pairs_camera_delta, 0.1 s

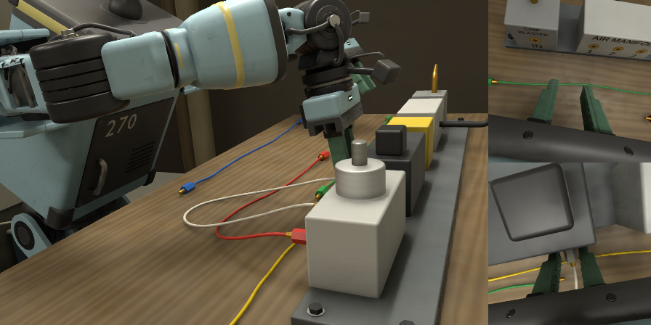R 149 17 648, 25 95 19, -45 29 -84, 24. L 287 -178 1065, 54 83 -11, -57 28 -77, 31. Base. Camera 263, -9 -96 -27

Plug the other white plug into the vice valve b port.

R: position x=+0 y=+0 z=+1 rotation rx=+0.1 ry=-0.1 rz=+0.1 grip=+9 | L: position x=+0 y=+0 z=+0 | base forward=+0 left=+0 turn_left=+0.0
